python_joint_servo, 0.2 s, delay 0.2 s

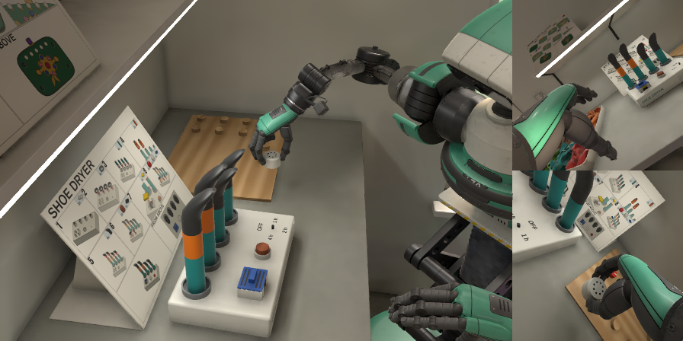R joints 122 110 -95 138 68 -74 45, 417 -392 114, 1 -1 -100, 96 -27 1, 37, tips 15 20 124, 24 72 125, 6 72 125, -10 42 56, -22 42 51. L joints 33 45 12 113 93 -66 -29, 553 245 200, 41 -46 -79, -53 59 -62, 96, tips 15 12 123, 21 -106 124, 4 -106 125, -13 -107 122, -28 -104 102. Torso joints 141. Base. Camera 1035 565 806, -43 -72 -54, -86 51 1
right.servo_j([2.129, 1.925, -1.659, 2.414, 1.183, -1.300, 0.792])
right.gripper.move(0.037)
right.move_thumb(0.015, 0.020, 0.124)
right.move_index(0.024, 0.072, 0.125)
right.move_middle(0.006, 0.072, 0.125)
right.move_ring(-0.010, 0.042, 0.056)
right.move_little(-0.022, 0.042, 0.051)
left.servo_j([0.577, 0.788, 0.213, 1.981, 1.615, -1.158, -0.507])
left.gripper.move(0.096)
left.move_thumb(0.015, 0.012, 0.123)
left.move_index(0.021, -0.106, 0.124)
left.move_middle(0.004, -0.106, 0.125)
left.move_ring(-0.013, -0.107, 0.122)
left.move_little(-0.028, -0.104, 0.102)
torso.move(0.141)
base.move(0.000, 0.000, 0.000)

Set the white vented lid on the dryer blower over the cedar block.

right.servo_j([2.108, 1.737, -1.634, 2.420, 1.222, -1.280, 0.828])
right.gripper.move(0.023)
right.move_thumb(0.016, 0.037, 0.120)
right.move_index(0.023, 0.063, 0.123)
right.move_middle(0.006, 0.064, 0.123)
right.move_ring(-0.010, 0.043, 0.056)
right.move_little(-0.021, 0.042, 0.051)
left.servo_j([0.580, 0.789, 0.213, 1.980, 1.616, -1.158, -0.505])
